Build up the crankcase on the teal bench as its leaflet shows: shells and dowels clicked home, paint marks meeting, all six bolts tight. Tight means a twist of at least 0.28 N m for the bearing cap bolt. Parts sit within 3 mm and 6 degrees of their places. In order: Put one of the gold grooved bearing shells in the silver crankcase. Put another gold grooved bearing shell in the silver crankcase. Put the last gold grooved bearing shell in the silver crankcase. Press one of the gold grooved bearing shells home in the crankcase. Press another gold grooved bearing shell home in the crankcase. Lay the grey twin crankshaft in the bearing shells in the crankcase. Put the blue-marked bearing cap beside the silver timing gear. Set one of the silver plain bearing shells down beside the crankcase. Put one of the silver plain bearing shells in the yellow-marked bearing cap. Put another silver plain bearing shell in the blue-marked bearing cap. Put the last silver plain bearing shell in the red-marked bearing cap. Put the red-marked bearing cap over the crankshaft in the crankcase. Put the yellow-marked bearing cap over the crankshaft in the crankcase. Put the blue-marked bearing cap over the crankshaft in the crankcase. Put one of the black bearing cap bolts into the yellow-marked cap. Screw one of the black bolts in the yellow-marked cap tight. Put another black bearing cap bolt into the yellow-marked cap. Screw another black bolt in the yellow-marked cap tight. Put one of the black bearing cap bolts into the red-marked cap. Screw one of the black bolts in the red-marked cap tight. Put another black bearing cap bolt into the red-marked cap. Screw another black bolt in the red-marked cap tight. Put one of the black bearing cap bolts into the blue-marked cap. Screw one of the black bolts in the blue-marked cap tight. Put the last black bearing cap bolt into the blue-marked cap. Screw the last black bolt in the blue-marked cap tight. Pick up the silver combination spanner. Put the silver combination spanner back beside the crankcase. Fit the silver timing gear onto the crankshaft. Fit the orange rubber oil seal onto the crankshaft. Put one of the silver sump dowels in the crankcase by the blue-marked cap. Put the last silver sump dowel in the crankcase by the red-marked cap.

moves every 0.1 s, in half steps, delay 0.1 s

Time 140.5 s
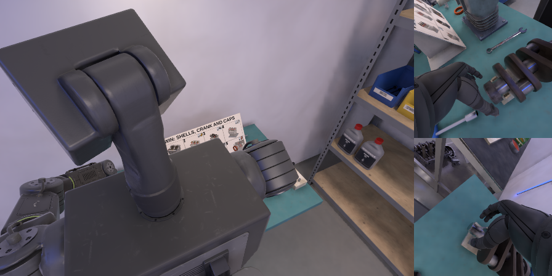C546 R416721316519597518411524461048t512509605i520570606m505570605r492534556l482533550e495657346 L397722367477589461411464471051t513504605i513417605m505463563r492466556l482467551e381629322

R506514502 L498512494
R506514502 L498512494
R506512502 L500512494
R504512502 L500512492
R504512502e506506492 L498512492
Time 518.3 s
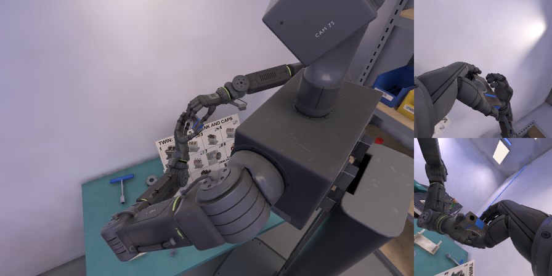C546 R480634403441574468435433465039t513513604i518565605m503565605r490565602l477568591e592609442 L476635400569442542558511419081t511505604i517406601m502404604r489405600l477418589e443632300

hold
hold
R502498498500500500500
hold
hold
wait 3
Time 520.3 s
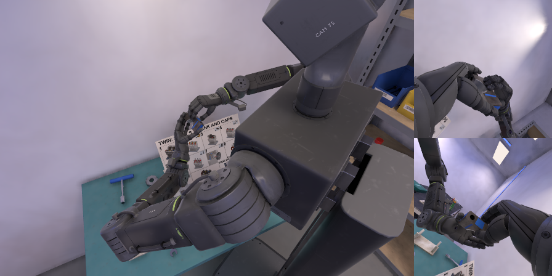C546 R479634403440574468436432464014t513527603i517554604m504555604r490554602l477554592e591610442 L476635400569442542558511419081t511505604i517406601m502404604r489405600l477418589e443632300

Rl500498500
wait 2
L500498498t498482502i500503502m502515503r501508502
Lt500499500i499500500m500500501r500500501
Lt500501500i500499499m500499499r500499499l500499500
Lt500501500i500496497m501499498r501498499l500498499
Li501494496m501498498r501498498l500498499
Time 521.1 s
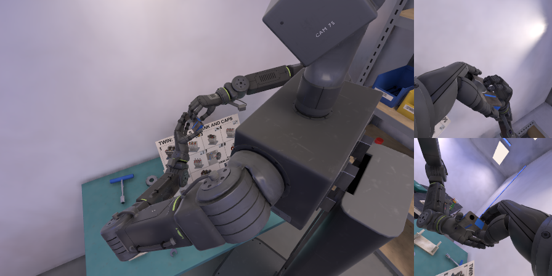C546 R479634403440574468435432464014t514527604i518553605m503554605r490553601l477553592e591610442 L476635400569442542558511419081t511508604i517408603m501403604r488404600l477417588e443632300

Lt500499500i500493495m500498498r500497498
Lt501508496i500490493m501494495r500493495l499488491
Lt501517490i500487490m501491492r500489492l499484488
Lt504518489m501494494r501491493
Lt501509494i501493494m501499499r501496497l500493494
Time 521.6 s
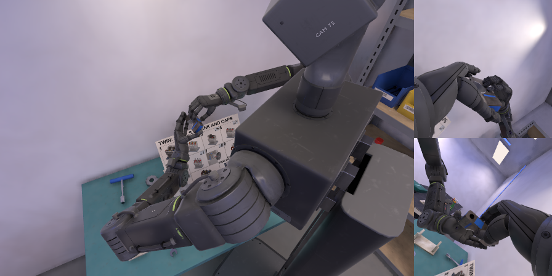C546 R479634403440574468435432465014t515527604i518554605m503553605r490553601l477552592e591610442 L476635400569442542558511419081t512513602i517401599m502398599r489399595l476410584e443632300

Li501500499r501501501l500497497
Rt501530485m500493497r500498500l500499500 Li500504502r500503503
Lt499499501i500504503r500503502
Lm500501500
Rt500530485r501496499l500499500 Li500501501
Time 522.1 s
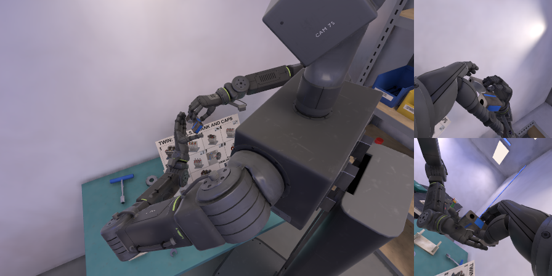C546 R479634403440574468435432465014t515527604i518554605m503553605r489553602l477552592e591610442 L476635400569442542558511419081t513526594i518395594m503395596r490395593l476399575e443632300

hold
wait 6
Rt500529486m501493497l501498499 B497500500
B487500500
B472500500
B458500500
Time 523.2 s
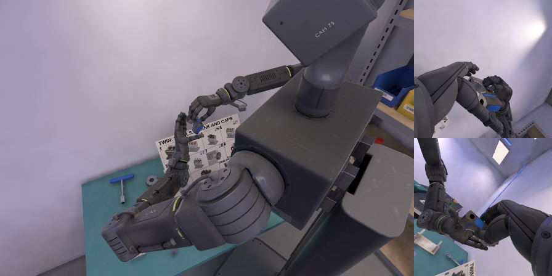C546 R480634402441574468435433465014t514527604i518554605m503553605r490552602l478551591e593609441 L476636399569441542558511419081t512525595i518396595m503396596r490396593l476399575e445632299

B448499501
Rl501500500 B443499501
B444500500
B451500500
B462499500
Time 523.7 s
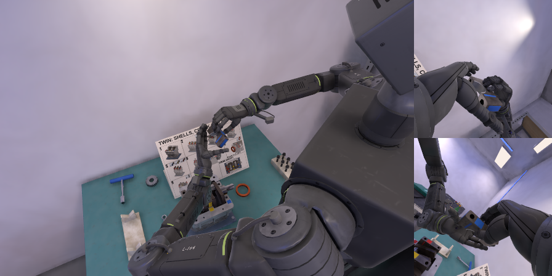C546 R503633383440574468436432464014t514527604i518554605m503553605r490552602l478552591e614609423 L499634380570442542558512420081t512525595i518396595m503396596r490396593l476399575e465632281

B477500500
L494502504 B491500500
hold
hold
hold
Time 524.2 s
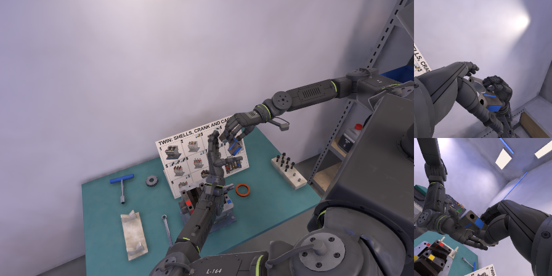C546 R510634377440574468435432465014t514527604i518554605m503553605r490552602l478552591e622610416 L506635373569442542558511420081t512525595i518396595m503396596r490396593l476399575e474632274

hold
hold
Rt499529486
hold
hold
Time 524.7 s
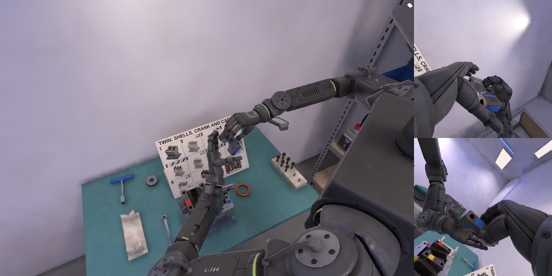C546 R510634377440574468435432465014t514527604i518554605m503553605r490552602l478552591e622609416 L507635373569442542558511420081t512525595i518396595m503396596r490396593l476399575e473632274

R500500498 L488506492
L477510483
L461520471
R504494496 L449526465500498502500
R506490500 L443532460496494506500
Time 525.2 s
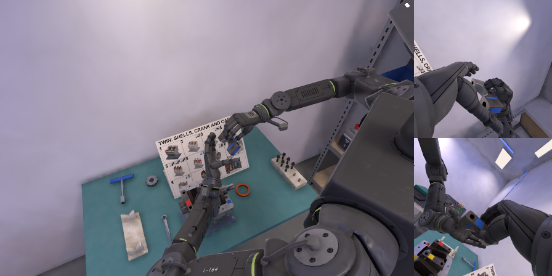C546 R510634377440574468435432465014t513527604i518553605m503553605r490552602l478552591e622610416 L503637372569442542558511420081t512525595i518396595m503396596r490396593l476399575e473631273

R510484502 L441532458492490510500
R514480506 L447530456488486514500
R518476505 L453526455484484516500
R518478505 L459526455485482518500
R516480504 L461526455483482521500
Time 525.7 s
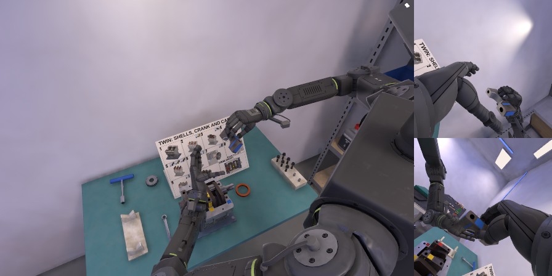C546 R512632378440574468435432465014t513527604i518553605m503553605r490552602l478552591e624608416 L491644364570450550563511423081t512525595i518396595m503396596r490396593l476399575e471629264

R510486502 L461528455483482521500
Rt499528487i499484494r500496498l499499500 L461528455483484521500e491476456
L463532455483484523500
L467532455483484523500
R502496498 L469536453481484523500
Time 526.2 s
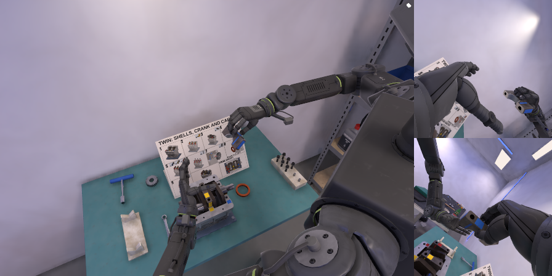C546 R513629379440574468435432465014t513527604i518553605m503553605r490552602l478552591e626607416 L484649357569465563570511430081t512525595i518396595m503396596r490396593l476399575e469624254

R502498496 L469536453481486521500
R500504492502496496500 L471538453481486523500
R498514486502492492500 L473542453481488523500
R495528476504486486500i498485494m500494498l501498500 L477546453481488523500
R491538468503482480500 L479548453481488523500
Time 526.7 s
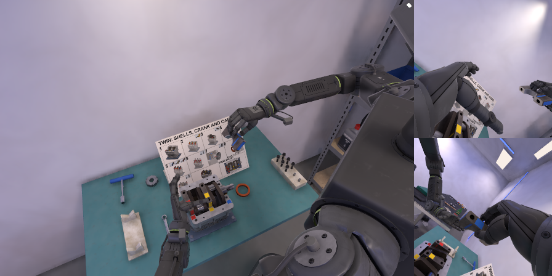C546 R513630378442575468435433464014t513526604i519553605m503553605r490552601l477552592e625607416 L477658348566485574576514436081t512525595i518396595m503396596r490396593l476399575e469621245

R491544464505480476500 L481550453479490523500
R489546466509480474500 L483554452479490523500
R489548468511484472500e438488516 L487556450479490523500
R489548472513488470500 L488558448479490523500
R489548478517492469500 L488558448477492523500
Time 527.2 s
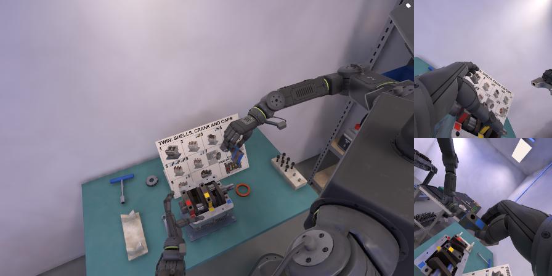C546 R511640371460585464430447452014t512527604i516553605m503553605r490552601l478551592e614607419 L472671337559509580578517440081t512525595i518396595m503396596r490396593l476399575e471619239

R489548482519496469500 L490558448477494521500
R488546486519500471500 L491554452479494519500
R486544486521504473500 L493546458482496517500e502496492
R484542488523508475500 L497536468486496514500
R482540493523510475500t501527487r500497499l499498499 L499526476488498510500
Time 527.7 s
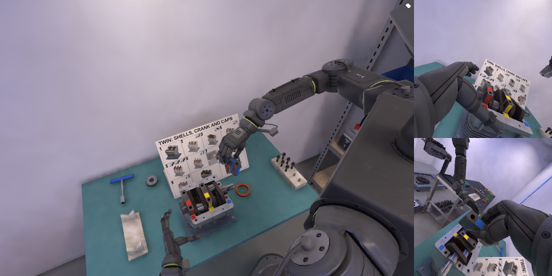C546 R509652368481595474423469444014t512527604i516554605m503553605r490552601l478551592e602604421 L469683327553529580579519441081t512525595i518396595m503396596r490396593l476399575e472618234

R480536497523514477500
R480534499523516481500 L502506492
R480534503526518483500
R480538503524518487500
R484552502518514491500e460520487
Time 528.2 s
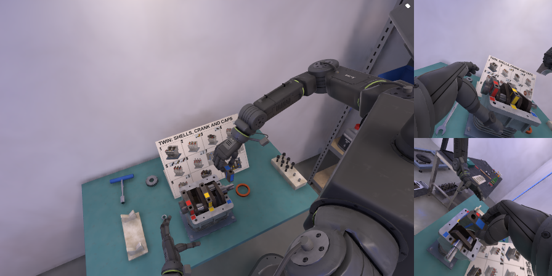C546 R505660368495600492415491449014t512527603i516554605m503554605r489553601l476550591e590604420 L468687324550536579578520441081t512525595i518396595m503396596r490396593l476399575e473618234

R492566500512510496500
R498572500
R502566500i501484494m501493497l501500500
R504554500
R504538500
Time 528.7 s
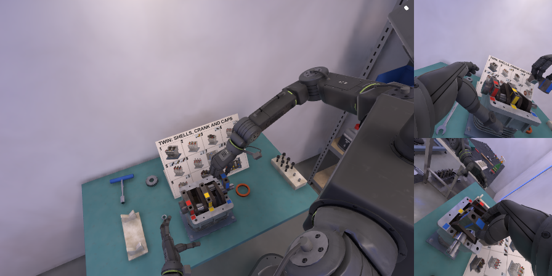C546 R502672368499600500411499454014t512527603i516554605m503554605r489553601l476550591e585610417 L468687324550536579578520441081t512525595i518396595m503396596r490396593l476399575e473618233

R504522498
R504508498
hold
hold
hold
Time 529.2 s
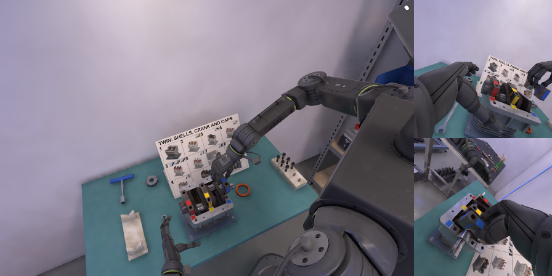C546 R502679368499600501411499454014t512527603i519554605m504554606r489554602l477550591e585613416 L468687324550535579578520441081t512525595i518396595m503396596r490396593l476399575e472618233

hold
R504496500
R504496502 L504500502
hold
R504496502
hold
hold
hold
hold
Rt502527488m500492496
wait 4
R504500498502500502500
R504504498504500502500
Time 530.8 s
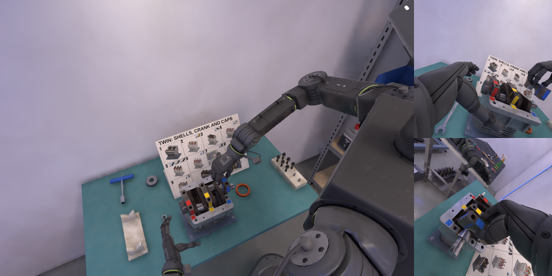C546 R503679369499600501411499454014t512527604i519554605m504554605r489554602l477550591e585613416 L468687324550535579578520441081t512525595i518396595m503396596r490396593l476399575e473618234

R504508498504502502500
R504510498506502504500
R504512498
R504512498506500504500
R504510498
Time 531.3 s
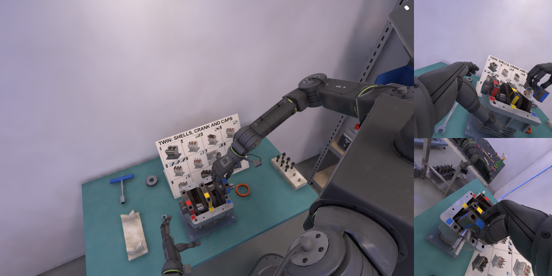C546 R503681369497600504411499455014t512527604i519554605m504554605r489554602l477550591e585615415 L468687324550535579578520441081t512525595i518396595m503396596r490396593l476399575e473618234

R504508498504500502500
R504504498504500502500
hold
hold
hold
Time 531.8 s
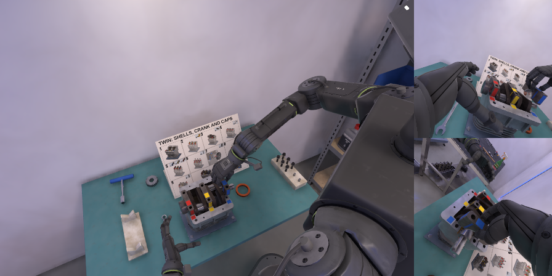C546 R503684368496600507411499455014t512527604i519554605m504554605r489554602l477550591e586617414 L468687324550535579578520441081t512525595i518396595m503396596r490396593l476399575e473618234

hold
Rt503527488r501495498l501499500
hold
hold
hold
hold
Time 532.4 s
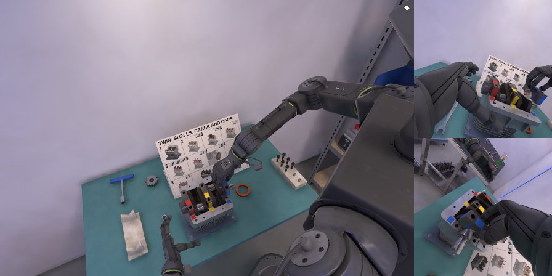C546 R503684368496600507411499455014t514527604i519554605m504554605r490553601l478549591e586617414 L468687324550535579578520441081t512525595i518396595m503396596r490396593l476399575e473618234

R502500500
R502504500
R504506500
R504508500
R504508500
R502510500
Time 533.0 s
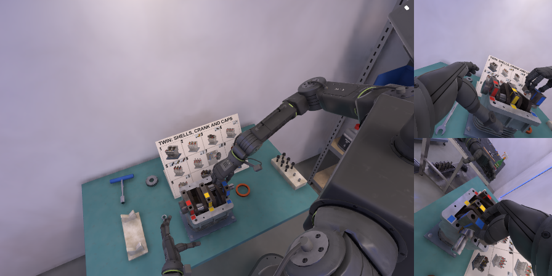C546 R503685368496600507411499455014t514527604i519554605m504554605r490553601l478549591e586617414 L468687324550535579578520441081t512525595i518396595m503396596r490396593l476399575e473618234

R502510500
R504510500
R504510500
R504510500
R502510498
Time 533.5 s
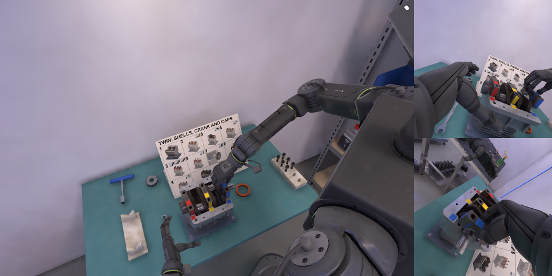C546 R503688369496600507411499455014t514527604i519554605m504554605r490553601l478549591e585619413 L468687324550535579578520441081t512525595i518396595m503396596r490396593l476399575e473618234

R502508498
R502508498
R502508500
R504508500
hold
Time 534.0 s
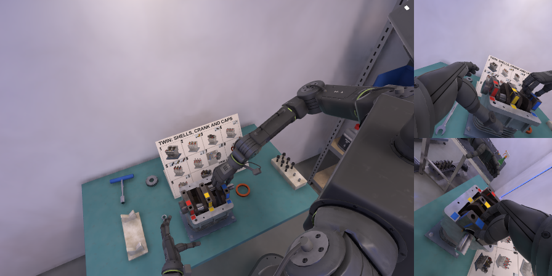C546 R503690369496600507411499455014t514527604i519554605m504554605r490553601l478549591e585620412 L468687324550535579578520441081t512525595i518396595m503396596r490396593l476399575e473618234

hold
R502496500
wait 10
Rt502524490i498486495m500494497r500497499
Rt500516494i499491497m500496498r500498499l500501500
R502498500t500512496i499493498m500497499
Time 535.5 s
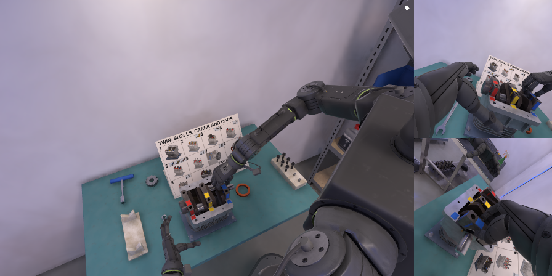C546 R503691369496600507411499455014t514527604i518554605m504554605r490553601l478549591e585620412 L468687324550535579578520441081t512525595i518396595m503396596r490396593l476399575e473618234

Rt500509498i500495499m500498500r500499500l499501500
Rt499507498i500496499m500498499l499502501
Rt499505498i500497499m500499499
Rt499505498i500498499
Rt500504499r500499500
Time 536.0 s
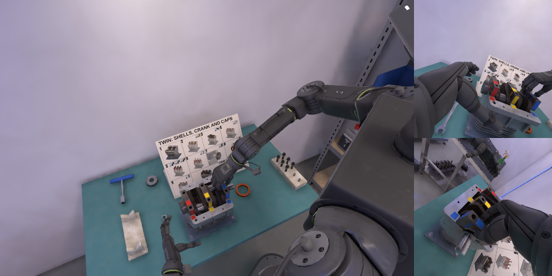C546 R503691369496600507411499455016t513525604i518554605m504554605r490553602l477551592e585620412 L468687324550535579578520441081t512525595i518396595m503396596r490396593l476399575e473618234

Ri500498500m500499500
Rt500503499
Ri500499500
hold
R502498500
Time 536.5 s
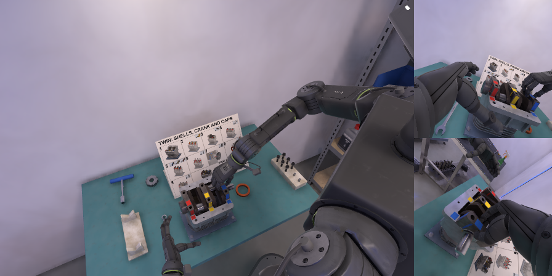C546 R503691369495600507411499455018t513524604i518555605m504555605r490553602l477552592e585620412 L468687324550535579578520441081t512525595i518396595m503396596r490396593l476399575e473618234

Rt500505499i500497499l500499500
Rr499500500
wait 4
Rt500506499m500498499
Rt500509498i500495499
Rt500510498
R502498500r501499500
Ri499495499
R502496500
hold
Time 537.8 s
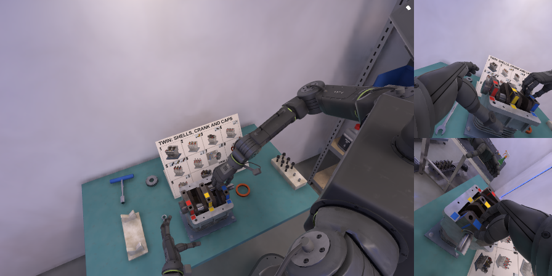C546 R503690369496600507411499455017t513525604i518555605m504554605r490553602l477551592e585620412 L468687324550535579578520441081t512525595i518396595m503396596r490396593l476399575e472618234

R500498500500498500500
hold
R500498500500496500500
R500498500500496500500
R500498500500496500500
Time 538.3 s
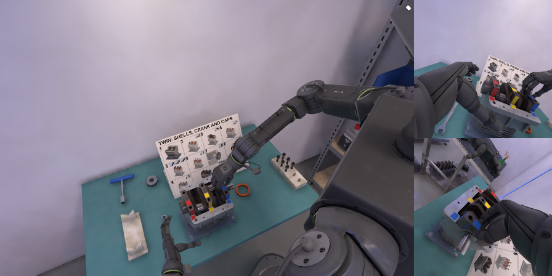C546 R503690369496600507411499454016t514525604i518555605m504554605r490552602l477551592e585620412 L468687324550535579578520441081t512525595i518396595m503396596r490396593l476399575e472618234

hold
hold
R502500500
R502502500
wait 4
Rt499508498r500499500
hold
hold
hold
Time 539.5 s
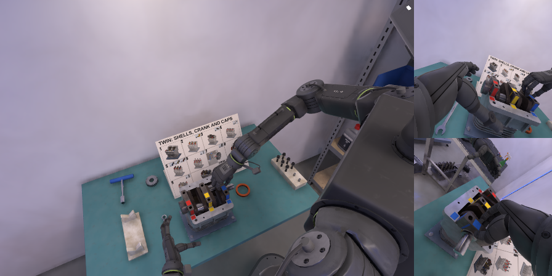C546 R502690368496600507412499452016t513525604i518554605m504554605r490552602l477551592e584619412 L469687324550535579578520441081t512525595i518396595m503396596r490396593l476399575e473618234

R502496500
hold
R502498500
hold
R504496500
hold
Rt499509497i500494498m500498500r500498499l500499500
Rr500499500
R502500500t499507498i500495499
